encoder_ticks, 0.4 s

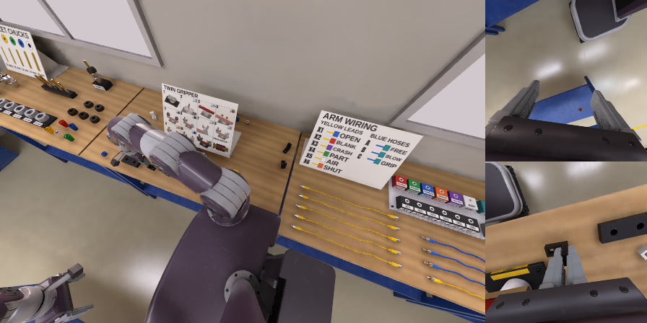R joints 11 69 16 49 0 45 82, 582 -293 68, 1 0 -100, 100 -5 1, 10. L joints 1 19 33 105 0 23 56, 398 195 182, 0 0 -100, -84 54 0, 89. Torso joints 848. Base. Head -69 61. Camera -32 -63 856, 17 -46 -87, -93 -36 0
2177,2833,2229,2609,2048,2563,2979,10,2061,2261,2426,3243,2048,2308,2689,89,848,0,0,2048,1261,2738

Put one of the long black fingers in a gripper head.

2187,2684,2227,2693,2046,2632,2829,0,2061,2261,2426,3244,2048,2308,2689,89,848,0,0,2048,1262,2738
